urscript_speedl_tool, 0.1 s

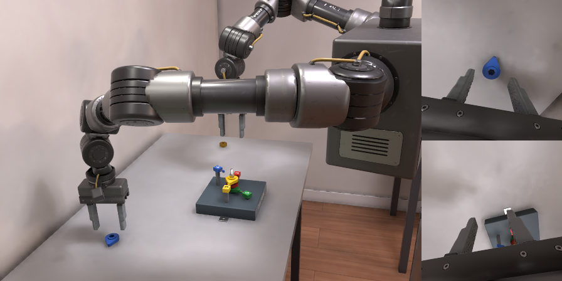R 44 471 1216, 0 100 0, 94 0 -34, 52. L -287 576 888, 0 100 0, -100 0 9, 59. Camera 626, -2 38 93, 100 5 0

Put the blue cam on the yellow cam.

speedl(in_tool([0.235, -0.074, -0.014, 0.01, -0.04, 0.13]), a=5) # right
rq_move(134) # right
speedl(in_tool([-0.001, 0.000, 0.000, 0.00, 0.00, 0.00]), a=5) # left
rq_move(118) # left
